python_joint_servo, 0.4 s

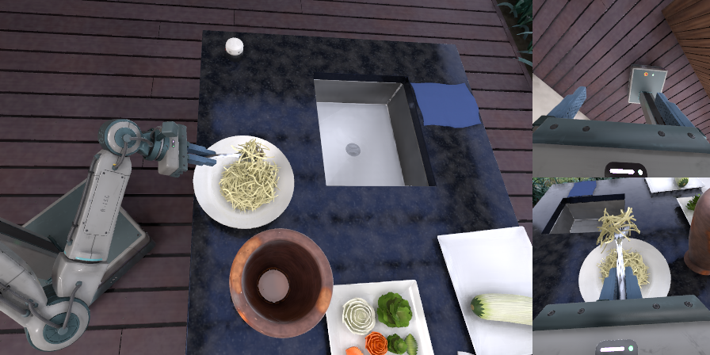R joints -9 43 131 -4 -86 -119, 483 -477 1134, 63 -53 -57, -64 -76 -1, 12. L joints -11 147 119 139 -55 19, 450 378 1363, 0 0 -100, 0 -100 0, 110. Torso joints 934. Camera 268 -760 1840, 36 20 -91, 68 -73 11
right.servo_j([-0.149, 0.751, 2.292, -0.063, -1.502, -2.077])
right.gripper.move(0.012)
left.servo_j([-0.197, 2.558, 2.083, 2.422, -0.962, 0.336])
left.gripper.move(0.110)
torso.move(0.934)

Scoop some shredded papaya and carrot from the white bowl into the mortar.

right.servo_j([-0.108, 0.778, 2.335, -0.031, -1.585, -2.074])
right.gripper.move(0.000)
left.servo_j([-0.197, 2.557, 2.083, 2.422, -0.963, 0.336])
